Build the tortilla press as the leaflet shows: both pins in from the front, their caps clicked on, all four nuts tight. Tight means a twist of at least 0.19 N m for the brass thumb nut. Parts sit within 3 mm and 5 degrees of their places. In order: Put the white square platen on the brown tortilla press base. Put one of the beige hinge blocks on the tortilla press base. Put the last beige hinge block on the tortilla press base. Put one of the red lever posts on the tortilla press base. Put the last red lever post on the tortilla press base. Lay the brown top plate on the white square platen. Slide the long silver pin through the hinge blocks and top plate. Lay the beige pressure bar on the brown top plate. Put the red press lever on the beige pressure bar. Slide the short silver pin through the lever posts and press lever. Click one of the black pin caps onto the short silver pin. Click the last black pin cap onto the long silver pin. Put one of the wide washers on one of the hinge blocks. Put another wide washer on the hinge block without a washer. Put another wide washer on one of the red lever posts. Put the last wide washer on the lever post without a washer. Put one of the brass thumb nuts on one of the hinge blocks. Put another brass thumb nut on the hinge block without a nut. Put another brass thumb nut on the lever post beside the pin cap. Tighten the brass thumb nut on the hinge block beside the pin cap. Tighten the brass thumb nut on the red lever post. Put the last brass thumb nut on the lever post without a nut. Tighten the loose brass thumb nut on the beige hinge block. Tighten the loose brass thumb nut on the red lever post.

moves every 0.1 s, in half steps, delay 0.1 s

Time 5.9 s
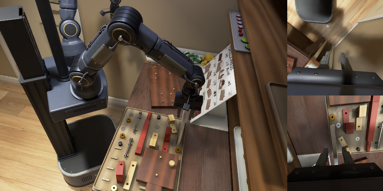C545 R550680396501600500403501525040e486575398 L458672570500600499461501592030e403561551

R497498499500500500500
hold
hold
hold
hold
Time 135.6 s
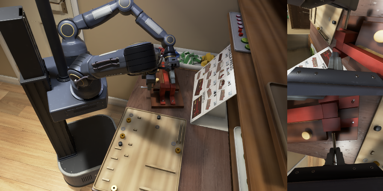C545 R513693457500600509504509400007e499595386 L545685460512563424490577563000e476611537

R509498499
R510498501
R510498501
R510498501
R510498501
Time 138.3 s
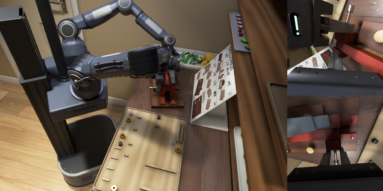C545 R524693458499600509504509400026e502599387 L545685460512563424490577563000e476611537

R492500498
R480500499
R457500500
R431500497e486484497
R428500497
R447500496
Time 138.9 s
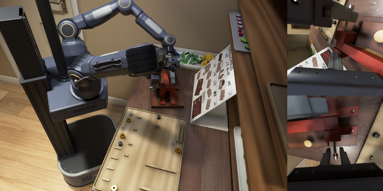C545 R516693457500600509504509400026e500596386 L545685460512563424490577563000e476611537

R473500499
R488500500
hold
R498500501500500500474
hold
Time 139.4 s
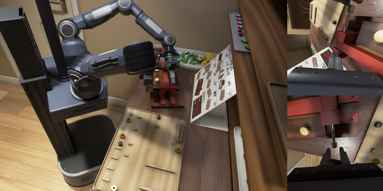C545 R509693457500600509504509400026e498594386 L545685460512563424490577563000e476611537

hold
hold
hold
hold
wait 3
R503498501
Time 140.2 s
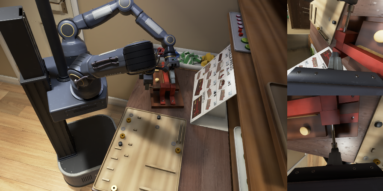C545 R509693457500600509504509400000e498594386 L545685460512563424490577563000e476611537

R506498501
R507498500
R509498499
R510498501
R511498502
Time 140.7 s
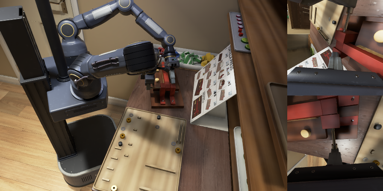C545 R511693457500600509504509400000e498594386 L545685460512563424490577563000e476611537

R510498501
R510498501
R510498501
R511498502
R510498501
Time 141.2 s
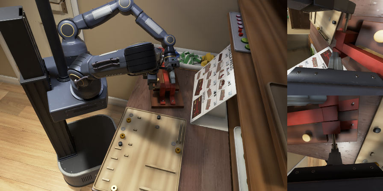C545 R514693457499600509504509400000e499595386 L545685460512563424490577563000e476611537

R510498501
R510498501
R510498501
R510498501
R510498501
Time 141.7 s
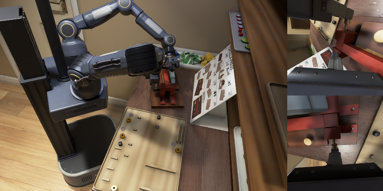C545 R517693457500600509504509400000e500596386 L545685460512563424490577563000e476611537

R511500502
R511500502
R510500501
R510498501
R510498501
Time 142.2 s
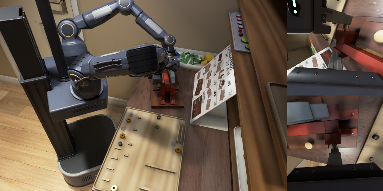C545 R521693457500600509504509400000e501597386 L545685460512563424490577563000e476611537

R508498502
hold
R501498502
hold
hold
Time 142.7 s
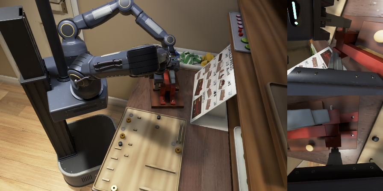C545 R522693458500600509504509400000e501598387 L545685460512563424490577563000e476611537

R500488500
R497474499500500500532e492492495
R497454499e484482494
R497444499e477476494
R501456497502504499500
